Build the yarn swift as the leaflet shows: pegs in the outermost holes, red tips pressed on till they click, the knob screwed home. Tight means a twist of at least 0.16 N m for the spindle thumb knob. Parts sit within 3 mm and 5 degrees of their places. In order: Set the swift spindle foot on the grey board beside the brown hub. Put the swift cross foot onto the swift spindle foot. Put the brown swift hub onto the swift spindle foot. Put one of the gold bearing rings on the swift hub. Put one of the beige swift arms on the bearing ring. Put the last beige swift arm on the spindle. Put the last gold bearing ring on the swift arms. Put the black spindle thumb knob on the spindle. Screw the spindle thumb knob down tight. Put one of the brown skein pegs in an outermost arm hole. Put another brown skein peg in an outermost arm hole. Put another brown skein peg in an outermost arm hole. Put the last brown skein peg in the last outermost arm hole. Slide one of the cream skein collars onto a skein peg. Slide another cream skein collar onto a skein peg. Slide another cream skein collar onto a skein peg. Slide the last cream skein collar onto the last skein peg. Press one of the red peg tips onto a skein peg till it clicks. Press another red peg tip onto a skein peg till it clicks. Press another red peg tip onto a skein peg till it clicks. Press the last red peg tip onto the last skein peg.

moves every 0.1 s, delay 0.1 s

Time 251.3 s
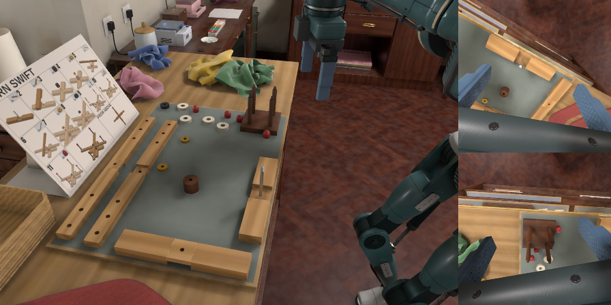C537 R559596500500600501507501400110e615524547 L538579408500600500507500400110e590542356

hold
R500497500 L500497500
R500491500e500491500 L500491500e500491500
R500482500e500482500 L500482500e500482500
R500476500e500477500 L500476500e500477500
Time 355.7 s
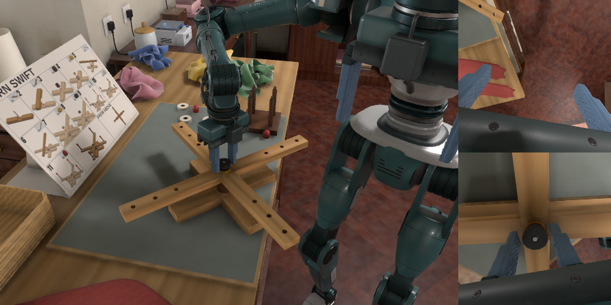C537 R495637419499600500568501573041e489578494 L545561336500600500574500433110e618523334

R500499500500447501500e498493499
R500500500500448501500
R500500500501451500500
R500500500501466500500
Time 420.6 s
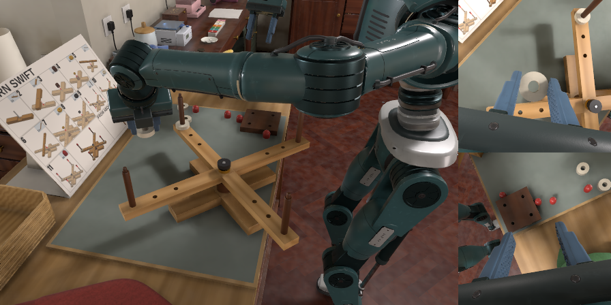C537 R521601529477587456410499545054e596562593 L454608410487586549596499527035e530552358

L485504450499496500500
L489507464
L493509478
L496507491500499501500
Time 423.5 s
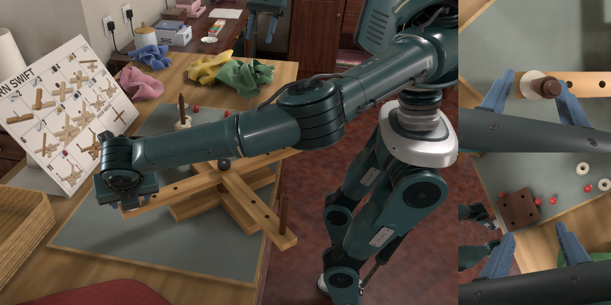C537 R521601529477587456410499545054e596562593 L447638390483586547595501532054e528567362

hold
hold
hold
hold
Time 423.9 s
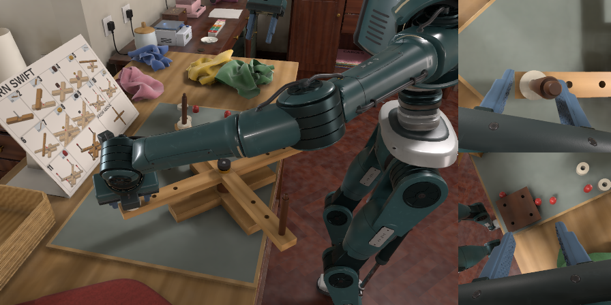C537 R521601529477587456410499545054e596562593 L447638390483586547595501532054e528567362

hold
hold
hold
hold
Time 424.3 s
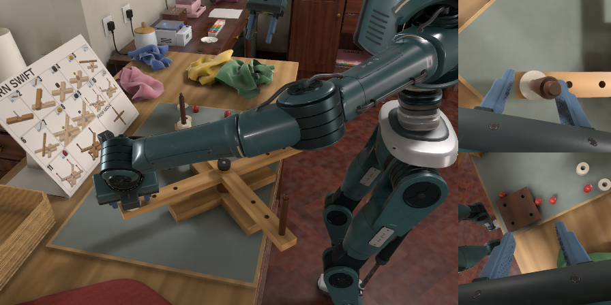C537 R521601529477587456410499544054e596562593 L447638390483586547595501532054e528567362

L500499500
L500491500
L500480501
L501464502e504480491
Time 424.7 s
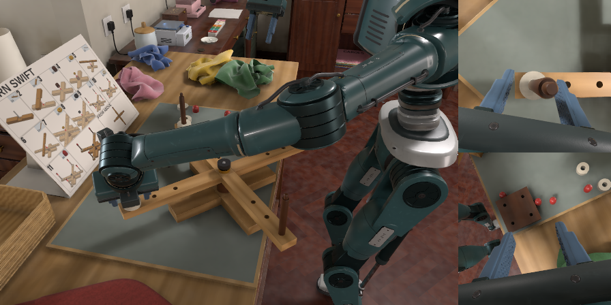C537 R521601529477587456410499544054e596562593 L447636390483586548595501532054e528567361

L502453505e506474490
L502449513500499500500
L503455523500499500506
L505470537500498499500
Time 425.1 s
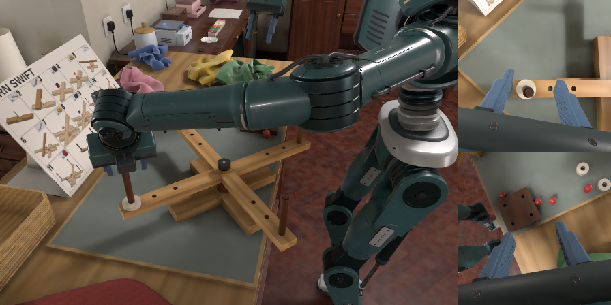C537 R521601529477587456410499544054e596562593 L448616394483586547594501533054e530557357

L507484550500497499500
L508493560500497500500
L508497563500496500500e490488515
L509498564500496500500e488488519
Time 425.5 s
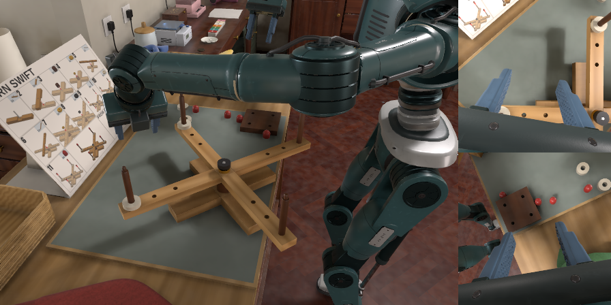C537 R521601529477587456410499544054e596562593 L451610416481586547593501537060e529552359

L509498563500496500500
L509498563500497499500
L508498563500497499500
L508500563500496500500
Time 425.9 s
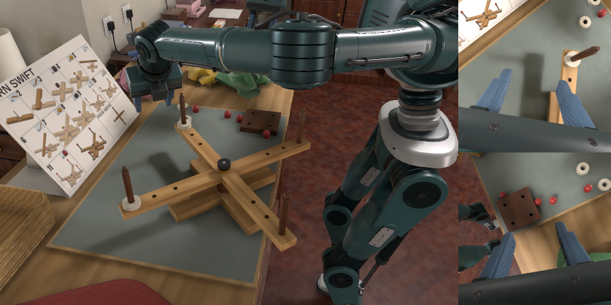C537 R521601529477587456410499544054e596562593 L454609444479587545591500542060e523548369

L509503563501496500500e485492540
L508510561501497500500e486495544
L507518557500497500500e488502545
L507527554500497500500
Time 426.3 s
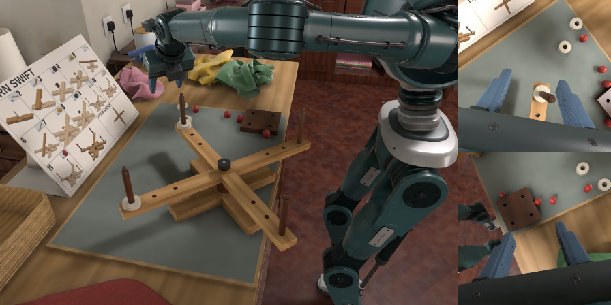C537 R521601529477587456410498545054e596562593 L458612470477587544589500546060e516545387

L507534552500497500500
L506539550500497500500
L505542547501497501500
L505547540501497501500
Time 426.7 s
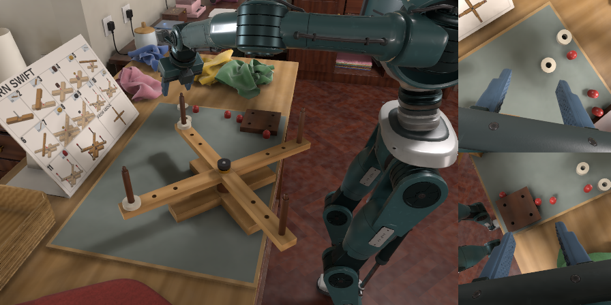C537 R521601529477587456410499545054e596562593 L461627492476587543587499550060e513552407

L504549533
L502545525500498500500
L501536518
L501521508
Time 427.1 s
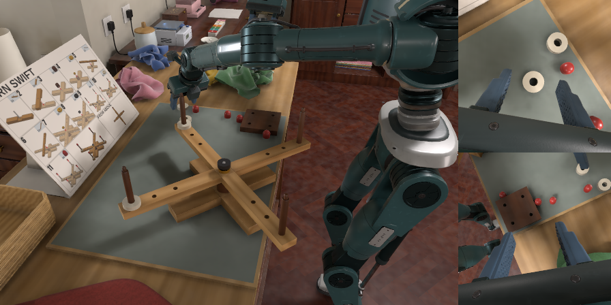C537 R521601529477587456410499545054e596562593 L463646506474587543585499553060e516566425

hold
hold
hold
L498506500
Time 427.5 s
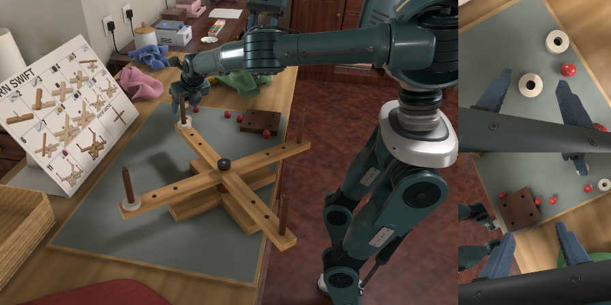C537 R521601529477587456410499544054e596562593 L463649507474587543585499553060e517570428

L498512500500500501500
L499516500
L499515500
L500515500
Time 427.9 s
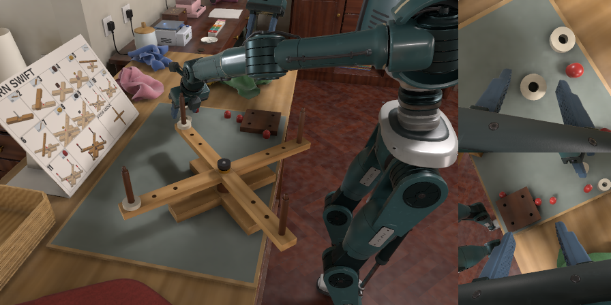C537 R521601529477587456410499545054e596562593 L462654507473586543585500553060e518574430

L500512500
L500507500
hold
hold
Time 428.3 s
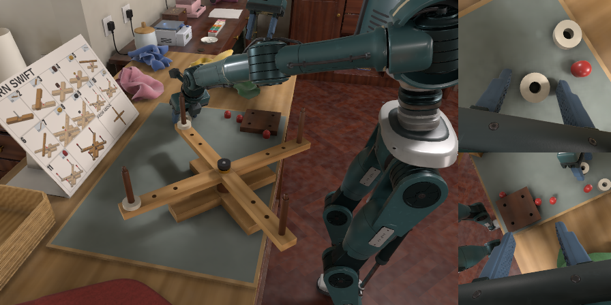C537 R521601529477587456410499545054e596562593 L462658507473586543585500553060e520578431

L500500500500501500460
L500500500500501500460
L500500499500500500460
L500500500500499500460
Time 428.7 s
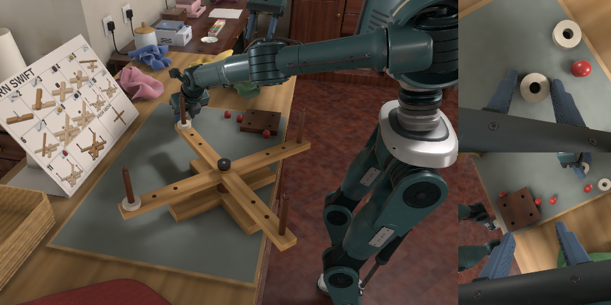C537 R521601529477587456410499545054e596562593 L462658507474586543585500552041e520578432

L500500500500500500464
hold
hold
hold
L500492499
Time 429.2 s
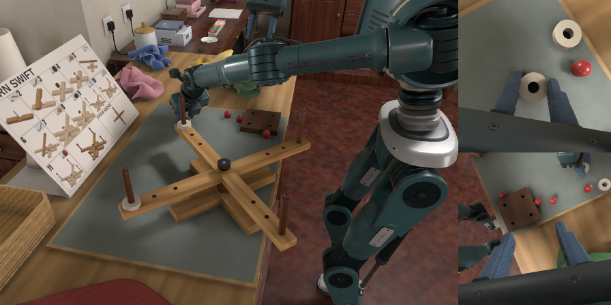C537 R521601529477587456410499544054e596562593 L462658507474586543585500552034e520578431

L501481497
L503467492
L506457487
L508450481e488450470
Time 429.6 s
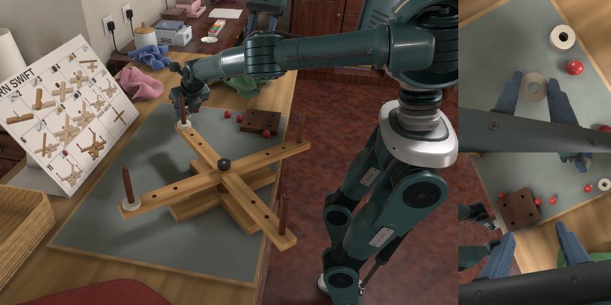C537 R521601529477587456410499544054e596562593 L463651506473586543585500552034e517571427

L511448475499500499500e493449466
L515451468
L517454463
L519459458
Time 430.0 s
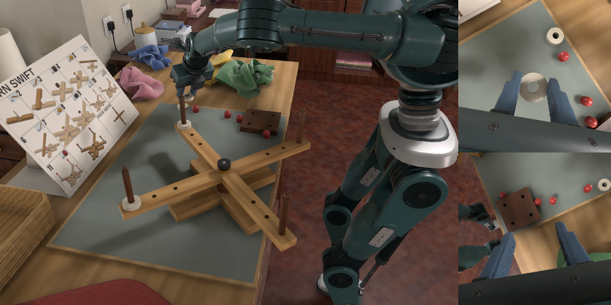C537 R521601529477587456410499544054e596562593 L467629496473586543585500553034e513550412

L520462455500499500500
L522470452
L523478450
L524488447499500499500e521494443
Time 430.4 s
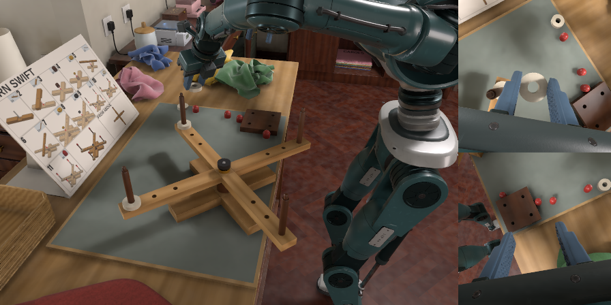C537 R521601529477587456410499544054e596562593 L476613477472586543585501553034e518535390

L525495444e524504441
L526498443e529515439
L526499443500500499500e535519440
L525499443e541519445
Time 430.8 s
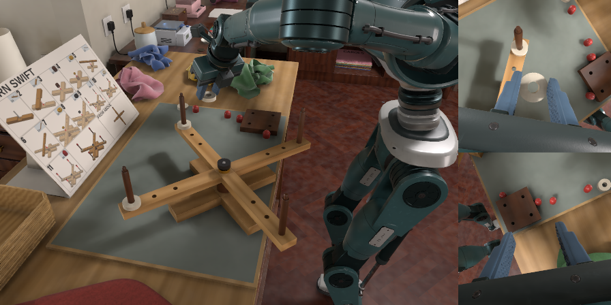C537 R521601529477587456410499544054e596562593 L487609454473586543584500554034e528536365

L525499443500499499500e548525447
L526500443499499499500e554531451
L526499442e559532459
L525498443e565532465
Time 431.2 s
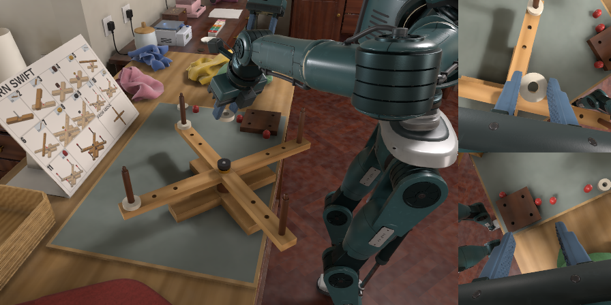C537 R521601529477587456410499544054e596562593 L497609430473586542584500555034e548547342

L525499443e568537473
L526499443e568540483
L526500443
L526500442
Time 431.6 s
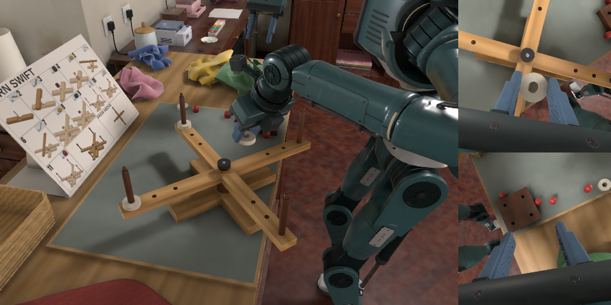C537 R521601529477587456410499544054e596562593 L508608405472586542584500555034e577562330

L525499443
L524501446e549526510
L522503450500499500500
L516507463
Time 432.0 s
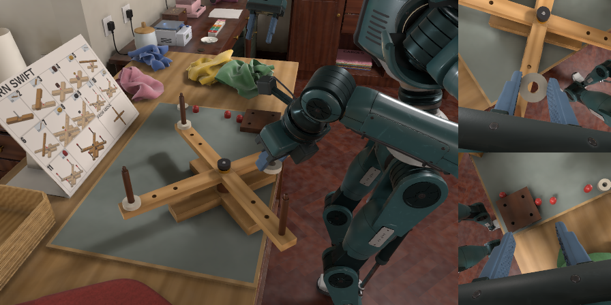C537 R521601529477587456410499544054e596562593 L519608382473587542584500555034e602575332

L510510477500500499500
L504507489
hold
L501500499
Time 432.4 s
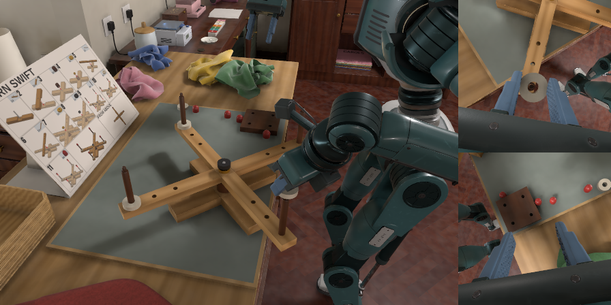C537 R521601529477587456410499545054e596562593 L524611371473586542583499555034e611579335

hold
hold
hold
L499501500499500500500
L498503501498500499500
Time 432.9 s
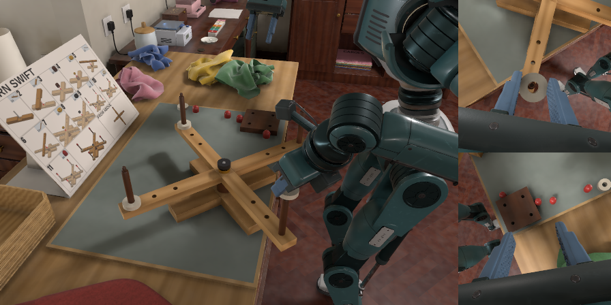C537 R521601529477587456410499544054e596562593 L524611371473587542583499555034e611579335

L498507501
L498511500499500500500
L499515500e501505502
L500519500
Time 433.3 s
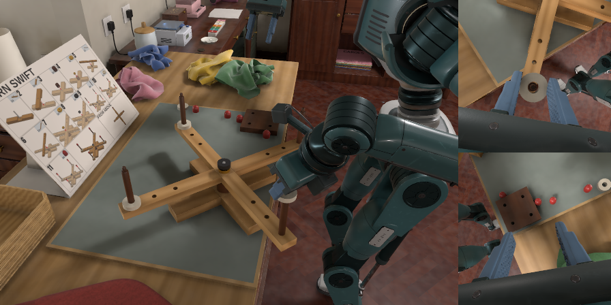C537 R521601529477587456410499544054e596562593 L523613371473588540583500555034e610578334

L499526500
L500533500
L500536500e502504502
L500535500e500506502
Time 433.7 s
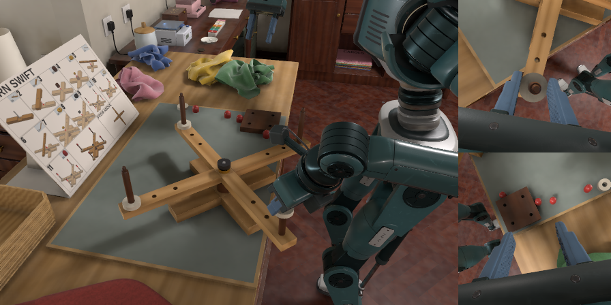C537 R521601529477587456410499544054e596562593 L523624371473588540583500555034e611579335

L500527499
L500518499500500500520
L500509500
hold
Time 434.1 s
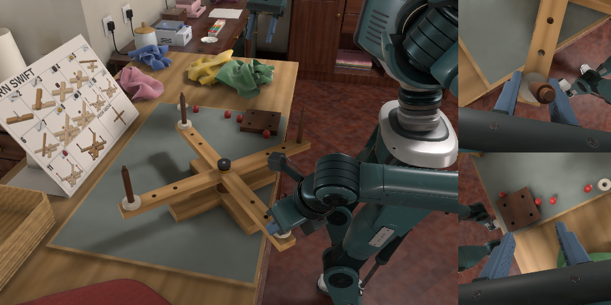C537 R521601529477587456410499544054e596562593 L523636371473588540583500555038e611580335

hold
L500500500
hold
hold
hold
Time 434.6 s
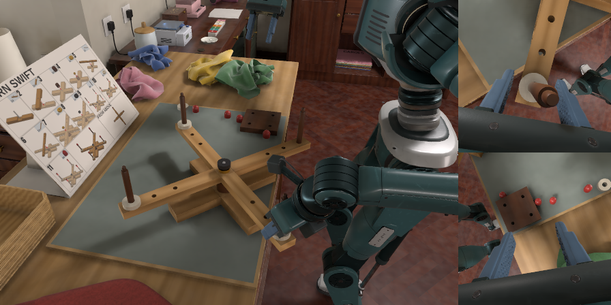C537 R521601529477587456410499544054e596562593 L523637371473588540583500555054e610580335

R488509500500503500500 L500491500
R475518499499506500506 L500480500
R463527499499509499500 L500466500e502499500
R456532499500512500500 L500454500e499500500
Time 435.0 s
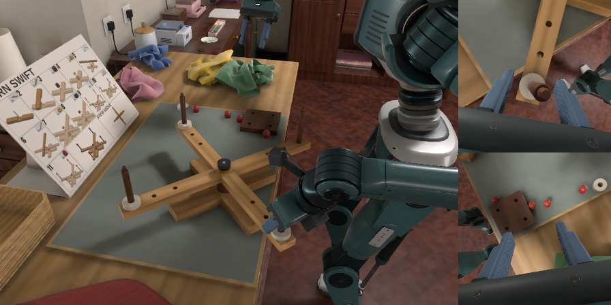C537 R514606528475587457413499550060e593564592 L523631371473588540583500555054e611579335

R453536499500513500500 L500446501e496497498
R451536499500512500500 L500443501e491495496
R451536499500512500500 L500450500e489494495
R451536499500513501500 L500461500e488495496
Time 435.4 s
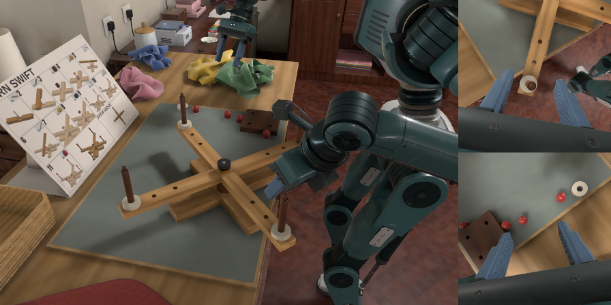C537 R494622528469587462423500564060e579570586 L523608371473588540583500556054e609578334

R451536499500513501500 L500478500
R451535499500513501500
R452536499500513501500
R453535500500512501500
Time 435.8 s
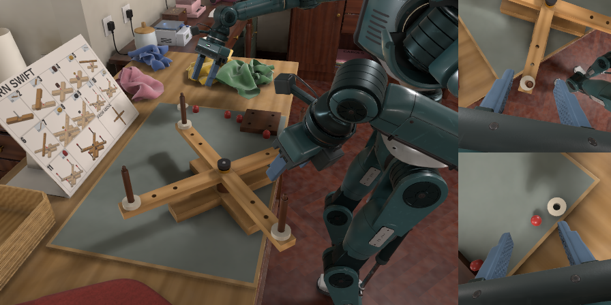C537 R474637528462587468436500577060e565577574 L523601371473588540583500556054e606577333

R461530500500510501500
R471522500501508501500
R484512500501505501500
hold
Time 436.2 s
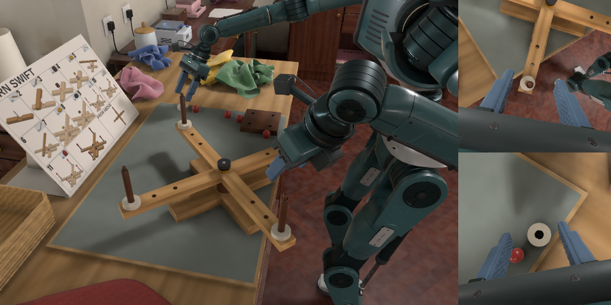C537 R459649528458587474446500584060e554584559 L523601371473588540583500555054e606577333

R499499501500501500500
hold
hold
R500500500
hold
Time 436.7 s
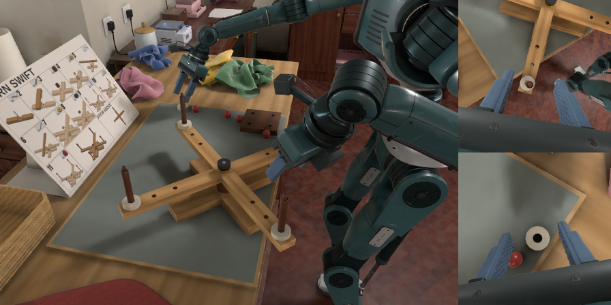C537 R459649528458587474447500585060e553584557 L523601371473588540583500555054e606577333

R500503501
R500509501
R501514501
R501517501e499505495
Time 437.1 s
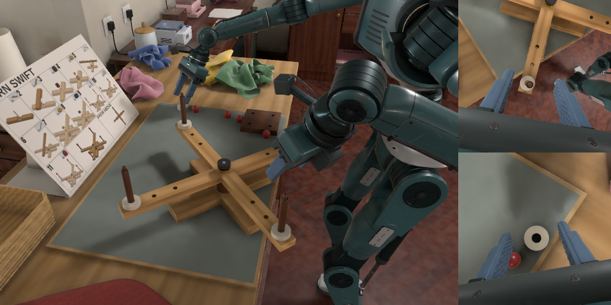C537 R459652528458587474447500585060e553585556 L523601371473588540583500555054e606577333

R500517501
R500514501
R500509500
R500504499
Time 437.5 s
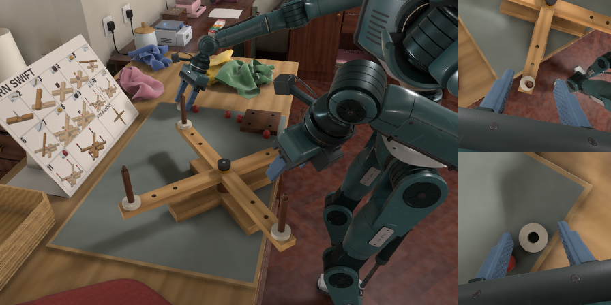C537 R459658528458587474447500585060e553587554 L523601371473588540583500555054e606577333

R500501500
R500500500500500500460
R500500500500500500460
R500500500500500500460
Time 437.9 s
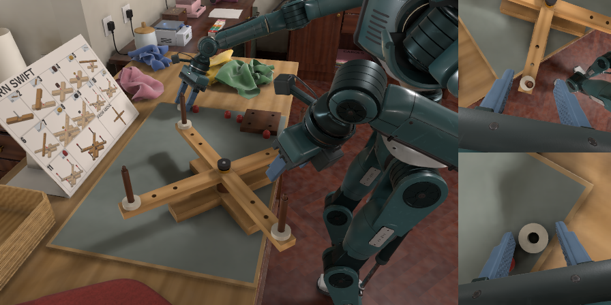C537 R459659528457587474447499585051e553588553 L523601371473588540583500555054e606577333

R500500500500500500460
R500500500500500500462
hold
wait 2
R501492500
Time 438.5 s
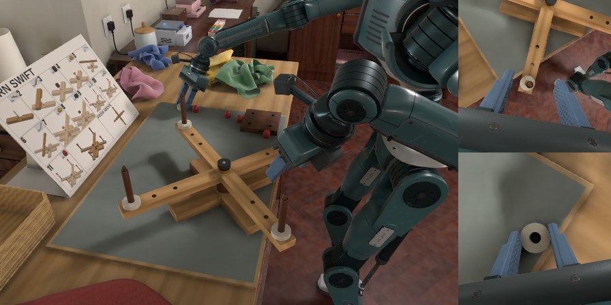C537 R459659528457587474447499585037e553588553 L523601371473588540583500555054e606577333

R504482497500498500500
R512473489500493500500
R521469479500488500500
R533470468500483500500e511487524
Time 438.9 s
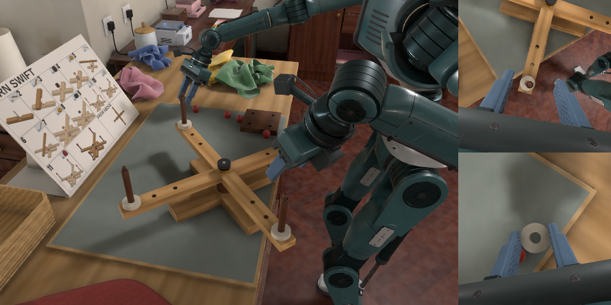C537 R462650525459587472442499581037e555585558 L523601371473588540583500555054e606577333

R542474460500478500500e510488521
R546476456500475499500
R547477455500475499500
R547476454500475499500
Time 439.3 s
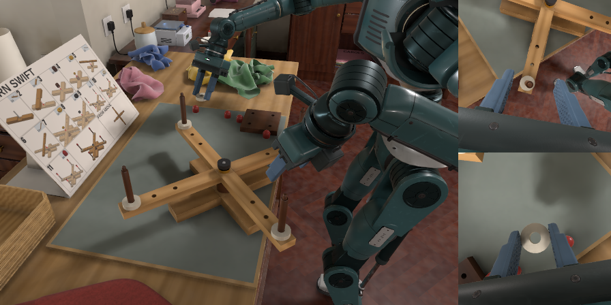C537 R479639508470587460419499559037e559580567 L523601371473588540583500555054e606577333

R547477455500475499500e499492502
R547476455500475499500e495492498
R547477456499474499500e493493495
R547477456499474499500e490493491
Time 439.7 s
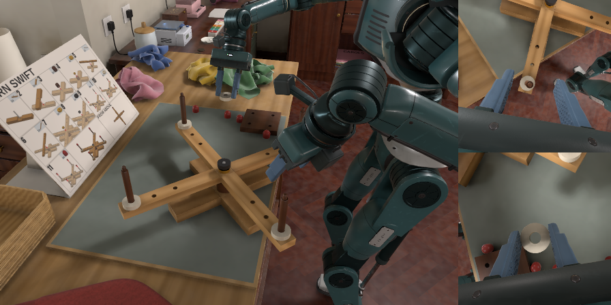C537 R499629489486587453404499527037e560577568 L523601371473588540583500555054e606577333

R547476456500475500500
R547476456500475500500
R547477457500475500500 L500500500
R547477458500475499500
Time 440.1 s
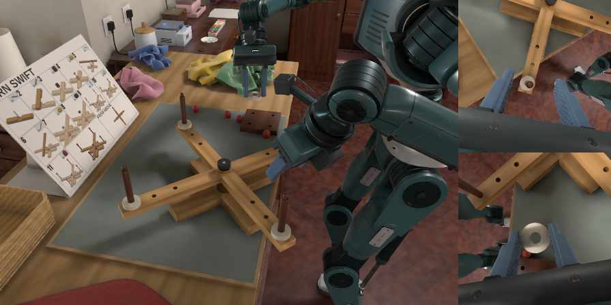C537 R518618470504587450400499490037e554574563 L523601371473588540583500555054e606577333

R546478459500476499500
R544481461500476500500e481491468
R540488464500478500500e483493466
R529498473500484500500
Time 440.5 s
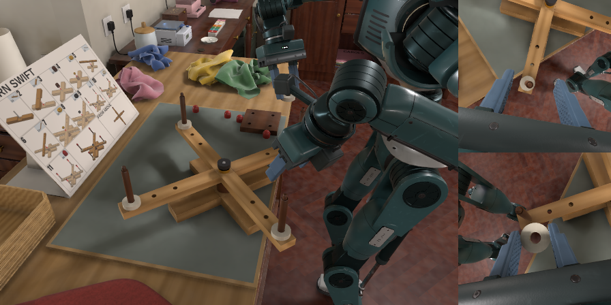C537 R538610452521587455410499456037e546571551 L523601371473588540583500555054e606577333

R518505484499491499500
R508505493499496499500
hold
R500500500
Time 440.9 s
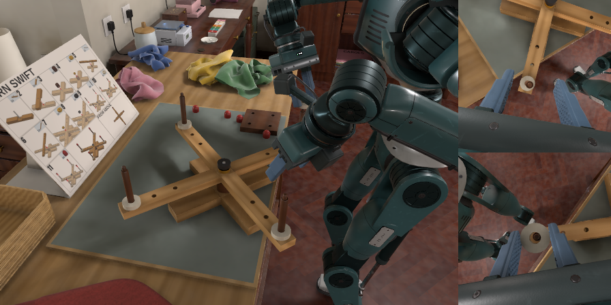C537 R544611446528586458417500445037e543572542 L523601371473588540583500555054e606577333

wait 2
R500502500
R500504500
R500508499
R500512499
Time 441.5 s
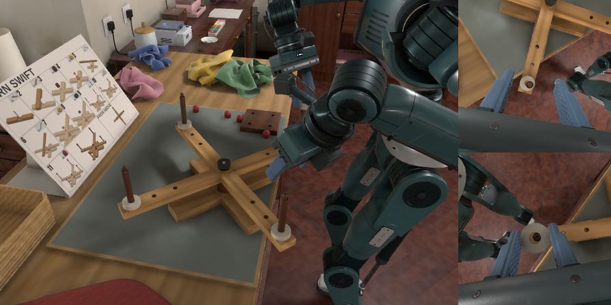C537 R545611446528586458416500445037e543572542 L523601371473588540583500555054e606577333

R500516500
R500519500
R499526500
R500533500
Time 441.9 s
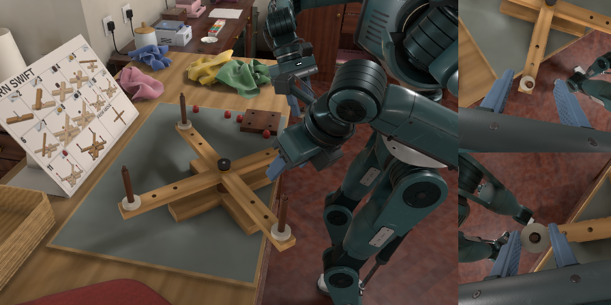C537 R545618446528586458416500445037e544576542 L523601371473588540583500555054e606577333

R500536500
R499535500
R499527500
R500518500500500500518
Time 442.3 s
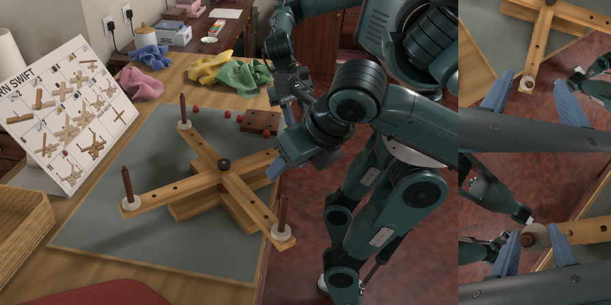C537 R545633446528586458417500445037e546584542 L523601371473588540583500555054e606577333

R500509500
hold
hold
hold
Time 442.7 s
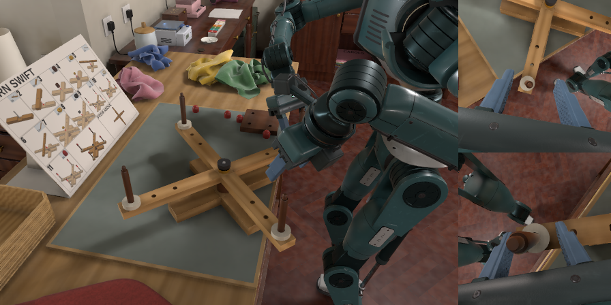C537 R545638446528586458417500445055e547586542 L523601371473588540583500555054e606577333

hold
R500492500e497493501 L498504507496493497500
R500482500e496489502 L495509515492485493488
R500468500e494483502 L494514523489477489500
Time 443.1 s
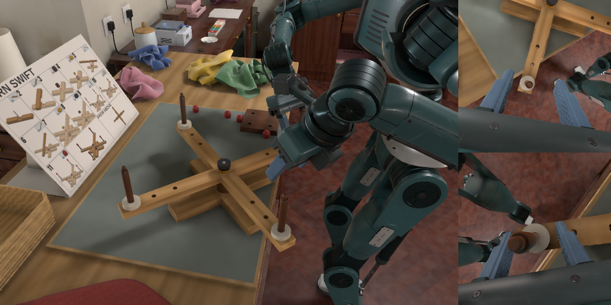C537 R545637446528586458417500445055e547585542 L523601372473589537581500559054e606576333

R499458501e493478502 L494516528487472486500
R496458507501497501500 L496517530488470484500
R491466515502493502489 L498516531489469482500
R483486526504489504500 L501516531491469481500
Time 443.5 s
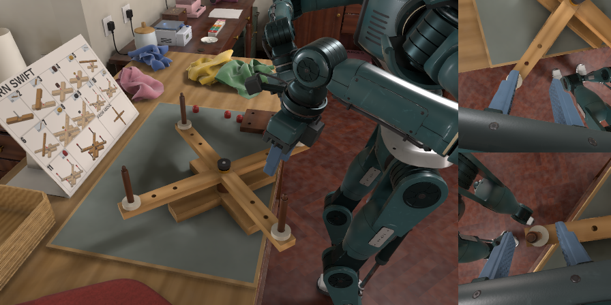C537 R544621447528587459417500444055e544577543 L520608383482598512554499584042e587565329

R475505537506484505500 L503515532493469480500
R471519544507481506500 L505515533496468480500
R469525546507480508500 L508515534499468480500e453484523
R468527546507480509500 L511514535501469479500e463491520
